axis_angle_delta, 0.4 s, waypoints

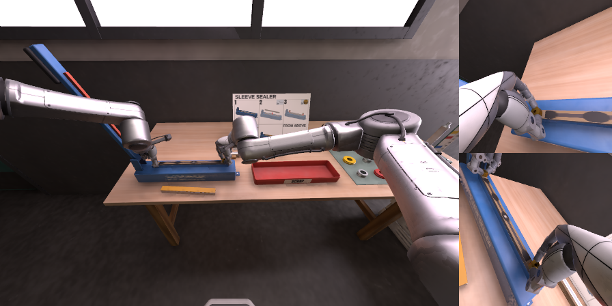R 635 23 90, 0 -1 -100, 82 57 -1, 4, tips 17 36 121, 19 65 123, 7 47 75, -11 44 67. L 625 325 89, 0 -1 -100, -82 -57 0, 4, tips 17 -36 122, 19 -65 123, 7 -47 74, -11 -44 66. Base. Head 0 40. Camera 141 1 552, 76 0 -65, 0 -100 0

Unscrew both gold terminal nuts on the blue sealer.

right position: 0.2 -0.1 0.0; rotation: 0.01 0.01 1.00 39.1; gripper: 0.0; thumb: 0.1 1.3 -0.5; index: 0.3 -1.4 -0.6; middle: 0.0 0.0 -0.5; ring: 0.0 0.1 -0.4
left position: -0.1 -0.1 0.1; rotation: 0.01 0.01 1.00 39.0; gripper: 0.0; thumb: 0.1 -1.5 -0.5; index: 0.2 1.5 -0.7; middle: 0.0 0.0 -0.5; ring: 0.0 -0.2 -0.5
base: 0.0 0.0 0.0
